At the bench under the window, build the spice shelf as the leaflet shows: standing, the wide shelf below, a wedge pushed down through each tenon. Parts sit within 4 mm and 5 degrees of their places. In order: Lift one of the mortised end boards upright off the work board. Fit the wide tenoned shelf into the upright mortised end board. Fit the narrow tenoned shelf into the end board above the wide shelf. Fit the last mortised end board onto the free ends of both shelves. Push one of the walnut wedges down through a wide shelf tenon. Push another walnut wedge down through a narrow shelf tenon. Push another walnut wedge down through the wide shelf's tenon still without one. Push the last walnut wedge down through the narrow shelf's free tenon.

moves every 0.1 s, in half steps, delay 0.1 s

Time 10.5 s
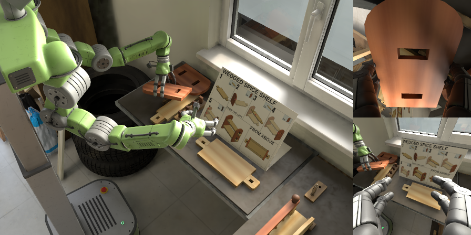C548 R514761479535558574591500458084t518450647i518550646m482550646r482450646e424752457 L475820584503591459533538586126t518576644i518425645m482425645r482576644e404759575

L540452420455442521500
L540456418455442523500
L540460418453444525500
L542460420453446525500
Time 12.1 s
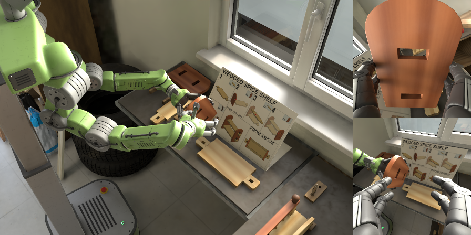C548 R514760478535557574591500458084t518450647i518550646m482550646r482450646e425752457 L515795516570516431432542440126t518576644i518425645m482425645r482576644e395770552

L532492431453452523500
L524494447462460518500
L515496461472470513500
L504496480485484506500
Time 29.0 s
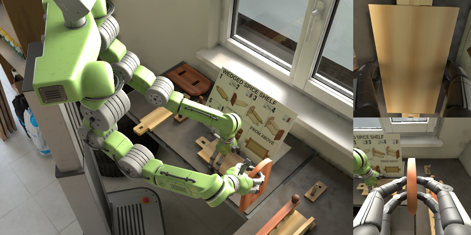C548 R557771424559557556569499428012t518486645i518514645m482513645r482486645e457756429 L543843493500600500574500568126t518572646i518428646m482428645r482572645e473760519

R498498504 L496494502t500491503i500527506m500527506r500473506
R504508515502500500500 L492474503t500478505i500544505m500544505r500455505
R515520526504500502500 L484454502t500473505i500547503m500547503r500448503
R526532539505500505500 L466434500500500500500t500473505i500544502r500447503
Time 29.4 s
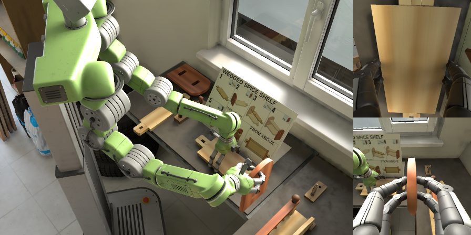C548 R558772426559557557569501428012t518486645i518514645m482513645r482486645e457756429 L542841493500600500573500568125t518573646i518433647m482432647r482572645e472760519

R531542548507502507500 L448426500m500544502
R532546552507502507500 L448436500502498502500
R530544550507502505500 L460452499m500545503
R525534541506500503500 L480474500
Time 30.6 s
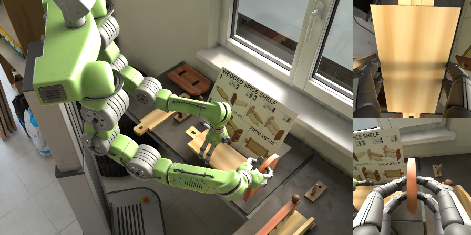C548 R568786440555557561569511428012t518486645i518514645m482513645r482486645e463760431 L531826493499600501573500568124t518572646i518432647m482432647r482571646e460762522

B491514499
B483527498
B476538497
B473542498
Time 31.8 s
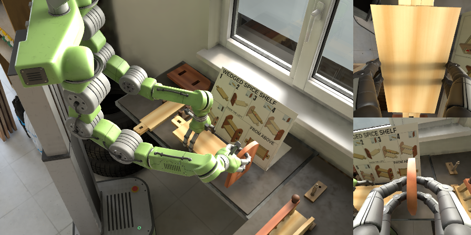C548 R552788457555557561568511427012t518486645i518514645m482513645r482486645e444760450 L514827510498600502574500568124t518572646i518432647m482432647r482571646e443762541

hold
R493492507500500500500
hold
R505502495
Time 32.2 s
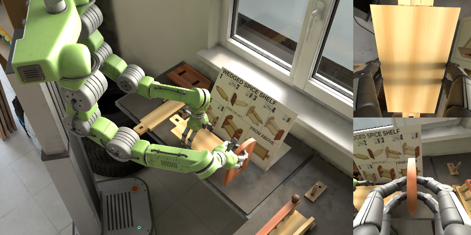C548 R549786460556557560568511427012t518486645i518514645m482513645r482486645e444760451 L512826512499600501573500568124t518572646i518432647m482431647r482571646e442763541

hold
R496500502 L498498500
R487512511 L498502500
R482524514 L500508498
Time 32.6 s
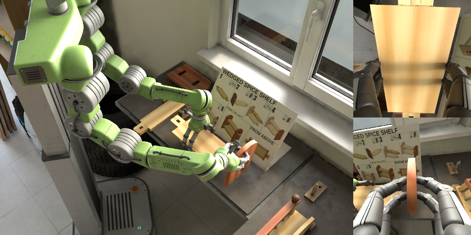C548 R550787459555557560568511427012t518486645i518514645m482513645r482486645e444760451 L513826511498600501573500568124t518572646i518432647m482431647r482571646e442762541

R484532512 L505514493
R491532507 L507516489
R496528504 L507514489
R498520502 L505510493
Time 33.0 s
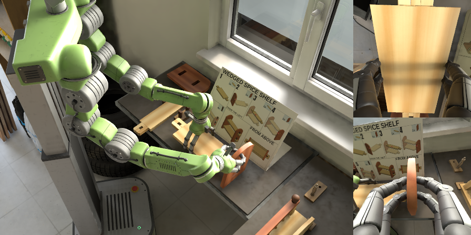C548 R548793461555557560568511427012t518486645i518514645m482513645r482486645e441762452 L514829510498600501573500568124t518572646i518432647m482431647r482571646e445762539

R498514502 Lr500446503
R496516504
hold
L500498502
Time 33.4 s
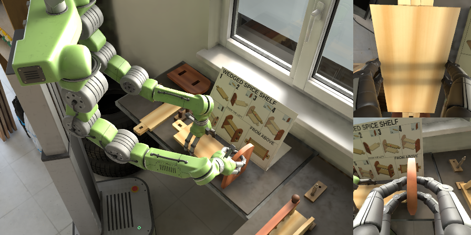C548 R548796460556556561568511427012t519486645i518514645m482513645r482486645e441763452 L515831508499600501574500568124t518572646i518431647m482431647r482571646e446762539

R496516504500500502500
R496516502
hold
hold
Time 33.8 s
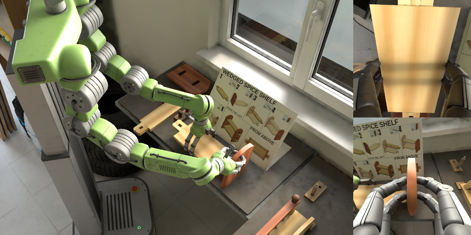C548 R548796460556556561568511427012t519486645i518514645m482513645r482486645e441763452 L515831508499600501574500568124t518572646i518431647m482431647r482571646e446762539

L500496500
L502496496
L505496491
L505496491
L507496491
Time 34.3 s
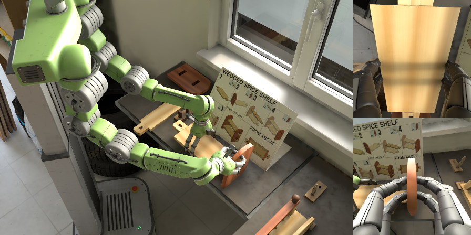C548 R548796460556556561568511427012t519486645i518514645m482513645r482486645e441763452 L516831507499600501574500568124t518572646i518431647m482431647r482571646e447761538

L507498493
L507498493
L507498493
L502500496
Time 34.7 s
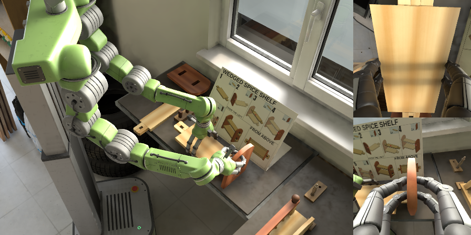C548 R548796460556556561568511427012t519486645i518514645m482513645r482486645e441763452 L518831505498600501573500568124t518572646i518431647m482431647r482571646e449760537

L500504498
L502504498500498500500
hold
L505496495502500502500
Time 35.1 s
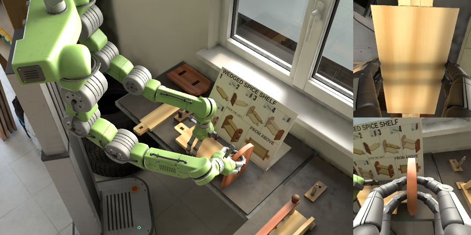C548 R548796461556556561568511427012t519486645i518514645m482513645r482486645e442763452 L518832505498600501573500568124t518571646i518431647m482431647r482571646e449760536

L507492493504500502500
L505490495504500502500
L505490495504500504500
L505492495
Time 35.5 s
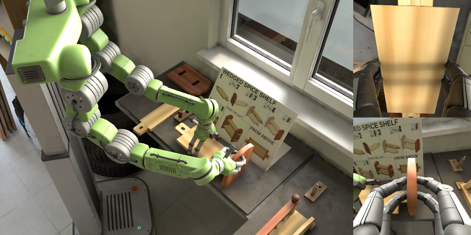C548 R548796460556556561568511427012t519486645i518514645m482513645r482486645e441763452 L519832504498600502573500568124t518571646i518431647m482431647r482571646e452758535

L505492493
L505492493502500500500t500473505i500543503m500544503r500446502
L507492493
L509492493502500502500
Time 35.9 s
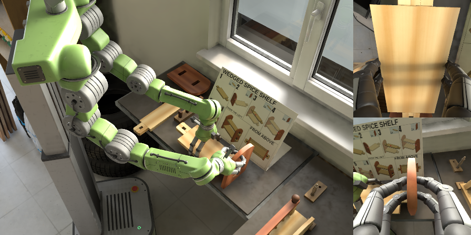C548 R548796460556556561568511427012t519486645i518514645m482513645r482486645e441763452 L520830502496600504573500568124t518571646i518431647m482431647r482571646e454755533

hold
hold
hold
hold
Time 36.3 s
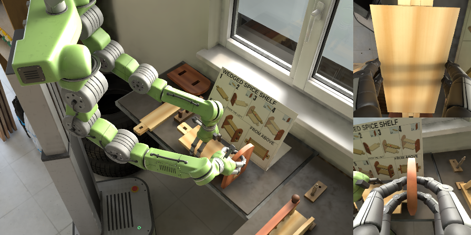C548 R548796460556556561568511427012t519486645i518514645m482513645r482486645e441763452 L521830501495600505573500568124t518571647i518431647m482431647r482571646e456753531

L507496491
L514496482
L521496476
L521498476
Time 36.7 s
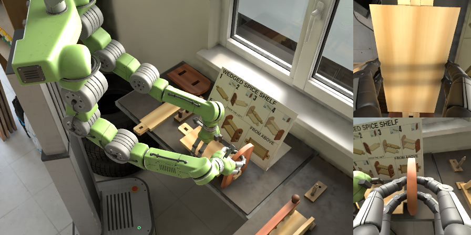C548 R548796461556556561568511427012t519486645i518514645m482513645r482486645e441763452 L523830499494600505573501568124t518571646i518431647m482431647r482571646e459751530

L519500478
L514502484498500498500
L509502491496500496500
L505500495
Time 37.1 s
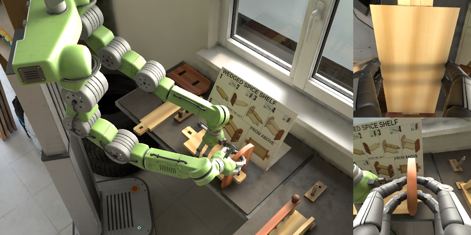C548 R548796460556556561568511427012t519486645i518514645m482513645r482486645e441763452 L527830495494600505573501569124t518571647i518431647m482431647r482571646e465744526

L502500496
L502498496498500498500
hold
hold
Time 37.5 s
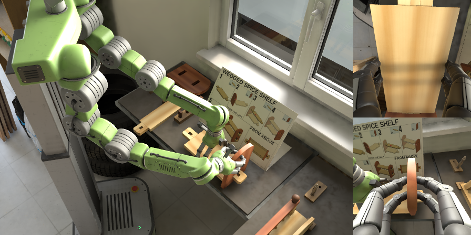C548 R548796461556556561568510427012t519486645i518514645m482513645r482486645e441763452 L527831495496600504573500568124t518571647i518431647m482431647r482571646e465745526

Lt500480505i500532504m500533504r500458504
Lt500493502i500511503m500511503r500486504
Lt500501500i500499500m500499500r500501500
L500492496t500501500r500501500
L496470504498494498500t500502500i500499500m500499500r500502500
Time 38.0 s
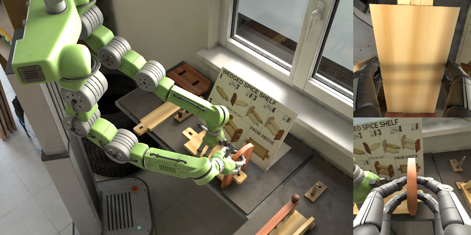C548 R548796461557556561568510427012t519486645i518514645m482513645r482486645e441763452 L528831495496600504573500568126t518573646i518429646m482429646r482573646e465745526

L484452518496486496500t500502501i500499501m500499501r500501501
L463462544495474493500t500505499i500494499m500494499r500504499e428570550
L444482566493462489500t500509495i500489495m500489495r500509495e410590562
L432494581493454489500t500508494i500489494m500489494r500510494e399584567
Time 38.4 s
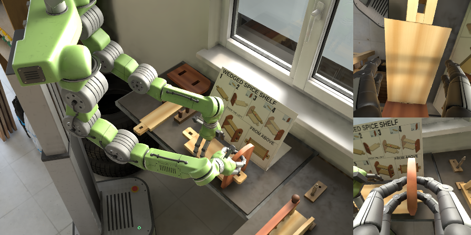C548 R548796460556556561568511427012t519486645i518514645m482513645r482486645e441763452 L525823498500600501566499575126t518576646i518427647m482427647r482575646e456753531

L423494592493446489500
L416494599493438491500
L411496602493434495500
L411496602494434497500
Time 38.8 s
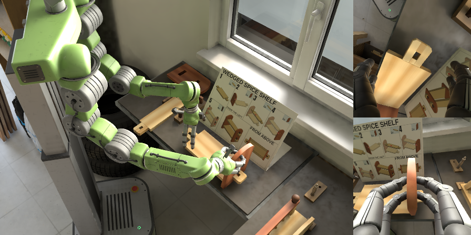C548 R548796461556556561568510427012t519486645i518513645m482513645r482486645e441763452 L509821516510599497533500594126t518584641i518416641m482416641r482584641e432768546

L413496603496434502500
L413496603498434504500
L414496601497434508500
L414496601499434512500
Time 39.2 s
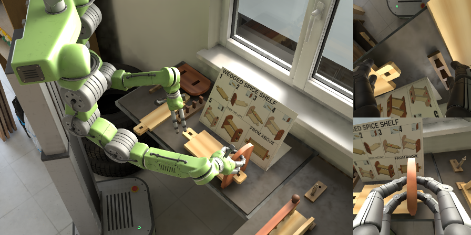C548 R548796461556556561568510427012t519486645i518513645m482513645r482486645e442763452 L489820539513599498480505598126t518584640i518416641m482416641r482585640e410771556

L416494601498434514500
L420496595500438516500
L437498577500450514500
L455498553501466512500
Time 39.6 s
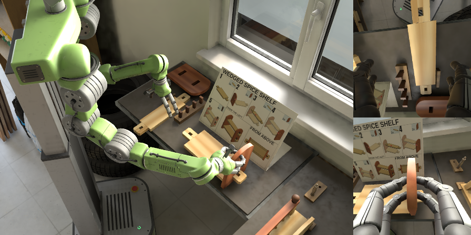C548 R548796461556556561568510427012t519486645i518513645m482513645r482486645e442763452 L473818557506600499442504582126t518584640i518416641m482416641r482585640e394768558

L477500527501484508500
hold
hold
hold
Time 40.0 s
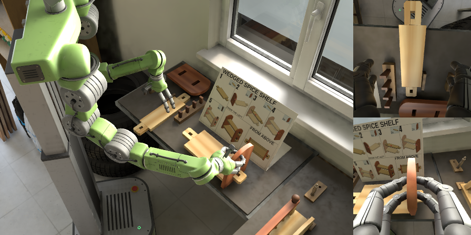C548 R548796461556556561568510427012t519486645i518513645m482513645r482486645e441763452 L467818564500600500431501572126t518584640i518416641m482416641r482585640e391766557

hold
hold
L502500500
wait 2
L502524498500498500500t500498501i500502501m500503501r500498501
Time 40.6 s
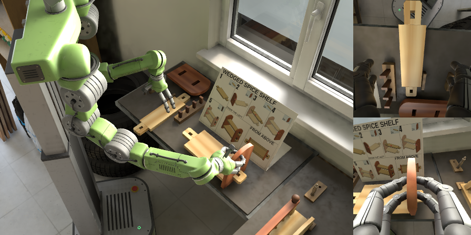C548 R548796461556556561568510427012t519486645i518513645m482513645r482486645e441763452 L467818564500600500431500572126t518584640i518416641m482416641r482585640e392766557

L502550500t500493505i500508505m500508505r500493505
L500572500t500488506i500513506m500513506r500488506
Rr500535479 L500582500t500489505i500513505r500488505
L500574500t500491502i500512502m500512502r500487503
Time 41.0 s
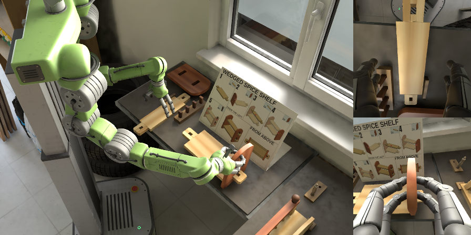C548 R548796461556556561568510427012t519486645i518513645m482513645r482486645e441763452 L468828564500600500430500571126t518578644i518422644m482422644r482580644e392769557

L502558500i500511501m500511501r500490501
L500542500t500497500i500511500m500512500r500488500
L500532500t500497500i500505500m500505500r500495500
L500518498t500493500i500504500m500504500r500495500
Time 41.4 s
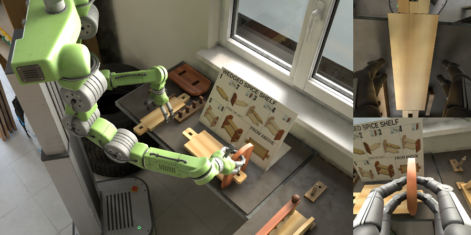C548 R548796461556556561568510427012t519486645i518513645m482513645r482486645e441763452 L468841565500600500430500571114t518569647i518439647m482439647r482562647e392772557

Lt500494501i500503501m500503501r500496501
Lt500490502i500519501m500519501r500480501
Lt500499500i500501500m500501500r500499500
Lt500497500i500503500m500503500r500496500
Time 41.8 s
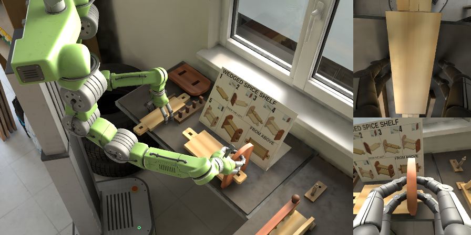C548 R548796461556556561568510427012t519486645i518513645m482513645r482486645e441763452 L468843564500600500430500571095t518560648i518448648m482448648r482552648e392773557

Lt500501499i500498499m500498499r500501499
L500500500t500495499i500507499m500507499r500492499
L500502500t500490499i500509499m500509499r500490499
Lt500485500i500511500m500510500r500489500
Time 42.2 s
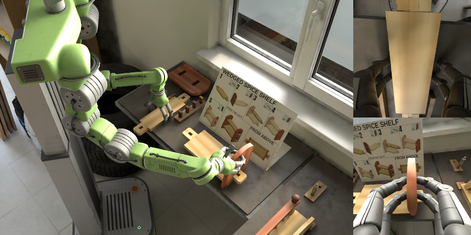C548 R548796461556556561568510427012t519486645i518513645m482513645r482486645e441763452 L468843564500600500430500571091t518557647i518450647m482450647r482549647e392773557

Lt500488500i500499500m500499500r500501500
Lt500492500i500498500m500498500r500501500
Lt500495500i500516499m500516499r500484499
Lt500485499i500535495m500535495r500467496
L498498498t500475496i500548488m500548488r500456489
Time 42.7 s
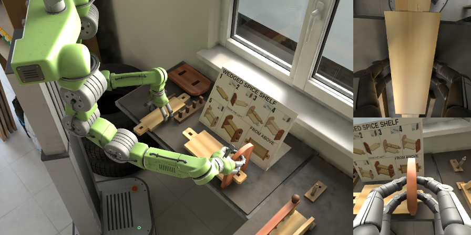C548 R548796461556556561568510427012t519486645i518513645m482513645r482486645e441763452 L468843564500600500430500571081t518547647i518450647m482450647r482547646e391773557

L489478489t500474496i500545489m500545489
L484452478500502498500t500473496i500543490m500543490
L500422468501516494500i500542490m500542490r500455489
L521404460501534490500e499490508
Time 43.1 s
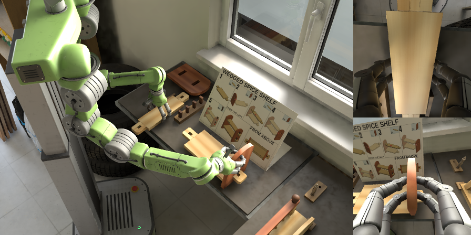C548 R548796461556556561568510427012t519486645i518513645m482513645r482486645e441763452 L466839562501600500430500572078t518547647i518454647m482454646r482547646e389771557

L547404447501552490500
L564418433503564492500
L578434419502572498500
L583450411504576502500
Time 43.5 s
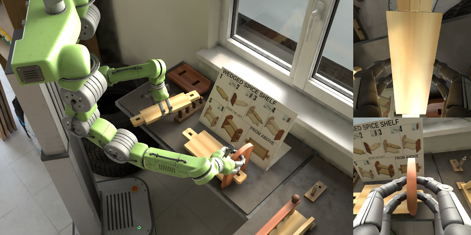C548 R548796461556556561568510427012t519486645i518513645m482513645r482486645e441763452 L472822554507600500453503588078t518547647i518454646m482454646r482547646e394769559

L586462405503578506500
L586470403503578506500
L586472405501578506500
L583474407501578506500
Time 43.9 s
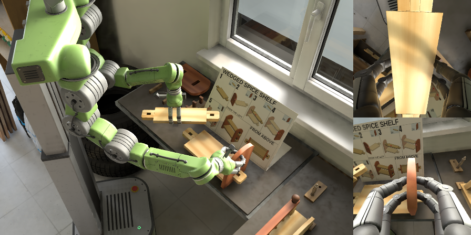C548 R548796461557556560568510427012t519486645i518513645m482513645r482486645e441763452 L491812532503600500514499599077t518547647i518454646m482454646r482547646e418766553

L585468411502578504500
L583464415500572502500
L568472434500548500500
L548486451498524498500
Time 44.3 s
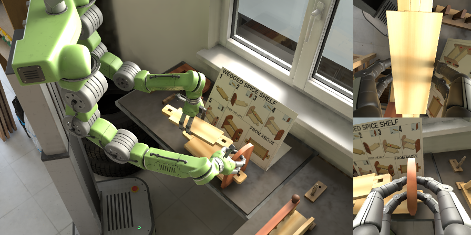C548 R548796461557556560568510427012t519486645i518513645m482513645r482486645e441763452 L507807516499600501560500580077t518547647i518454646m482454646r482547646e441759542

L525496475498508496500
hold
hold
hold
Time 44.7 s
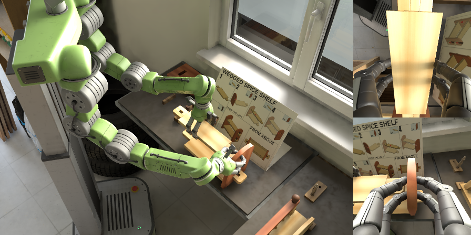C548 R548796460556556561568511427012t519486645i518513645m482513645r482486645e441763452 L516804507499600502573500568077t518547647i518454646m482454646r482547646e448756537

hold
hold
L502498498
L505496495
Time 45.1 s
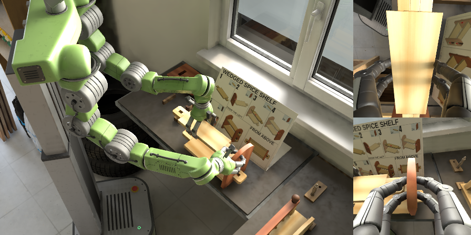C548 R548796461556556561568510427012t519486645i518513645m482513645r482486645e441763452 L516804507500600501573499568077t518547647i518454646m482454646r482547646e447756538

L507496493
L507496493
L507498493
L507500493
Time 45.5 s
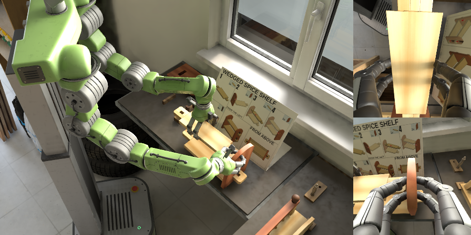C548 R548796461556556561568511427012t519486645i518513645m482513645r482486645e441763452 L517804506500600501573499569077t518547647i518454646m482454646r482547646e449755537

L507500491
L507500493
L502504498
L500504498
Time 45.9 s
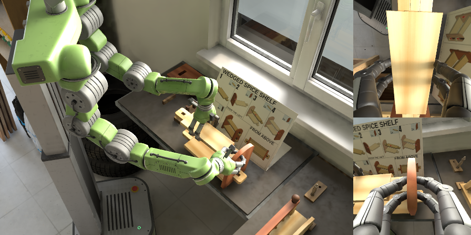C548 R548796460557556561568510427012t519486645i518514645m482513645r482486645e441763452 L519804504500600501573499569077t518547647i518454647m482454646r482547646e450754535

L500504498500500502500
L502500496502500502500
L505494495502500502500
L505490491504500502500
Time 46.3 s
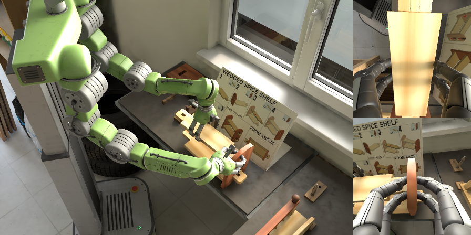C548 R548796460557556561568511427012t519486645i518514645m482513645r482486645e442763452 L519805504499600501573500568077t518547647i518454647m482454646r482547646e451754535

L507488489504500502500
L510488487502500502500
R498498500500500500500 L498500500500500500500
R498498502
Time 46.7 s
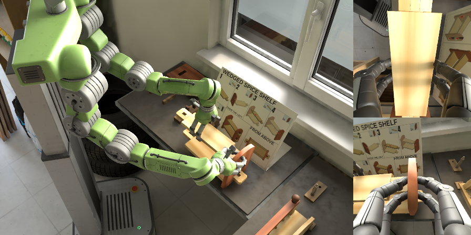C548 R549796460557556560567510427012t519488645i518515645m482514645r482487645e442763452 L520804504497600504573500568077t519547647i518454647m482454646r482547646e453752534

Rt499520489i501464479m501466480r501535478
Rt499521489i501466480m501466481r501535479
hold
hold
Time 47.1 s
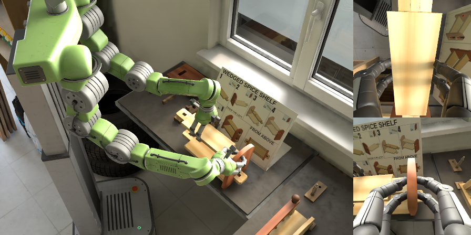C548 R549796460557556560567511427012t518486645i518514645m482514645r482486645e442763452 L520805503498600503573500568077t518547647i518454647m482454646r482547646e452753534

R498504502 L496498502
R498508500
hold
R498508502
hold
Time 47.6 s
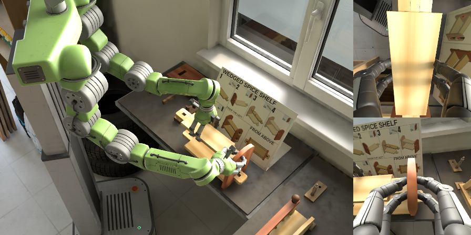C548 R549796460557556560567510427012t518486645i518514645m482514645r482486645e442763452 L519805503498600503573500568077t518547647i518454647m482454646r482547646e452753534

hold
L498498504
L495496507
L493494509
L493494509
L498496504
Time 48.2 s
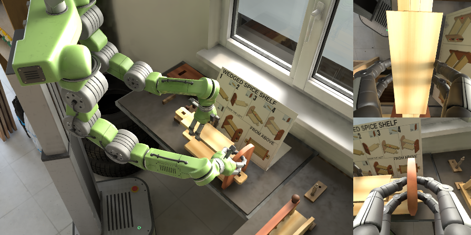C548 R549796460557556560567510427012t518486645i518514645m482514645r482486645e442763452 L519804504498600503573499568078t518547647i518454646m482454646r482547646e451753535

L502498498
L507498493
L505500493
L503502494
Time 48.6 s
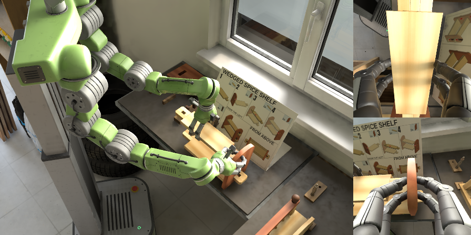C548 R549796460557556560567510427012t518486645i518514645m482514645r482486645e442763452 L519804505497600504573500568078t518547647i518454646m482454646r482547646e452752535

L500504498498500500500
L500504498
L502502498500500502500
L505496495502500502500
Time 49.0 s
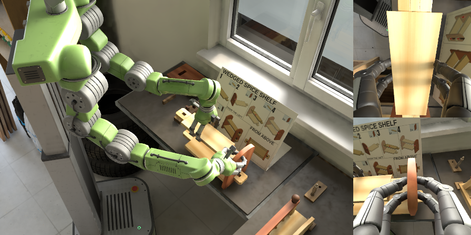C548 R549796460557556560567510427012t518487645i518514645m482514645r482487645e442763452 L519805504497600503573500568078t519547647i518454647m482454646r482547646e452753534

L507492491504500502500
L507490489504500502500
R498498500500500500500 L498500500500500500500
hold
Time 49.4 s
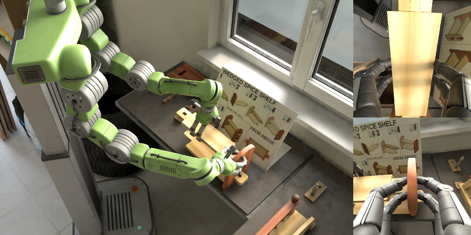C548 R549796460557556560567510426012t518487645i518514645m482514645r482487645e442763452 L520805504495600505573500568078t519547647i518454647m482454646r482547646e454751533

hold
hold
L496496502
hold
